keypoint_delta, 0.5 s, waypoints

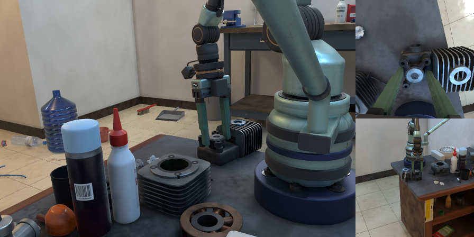R 77 257 693, 7 99 -10, 87 -2 50, 48. Camera 314, -1 29 96, 100 5 0

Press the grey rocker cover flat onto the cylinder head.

R502496499497500504501499497
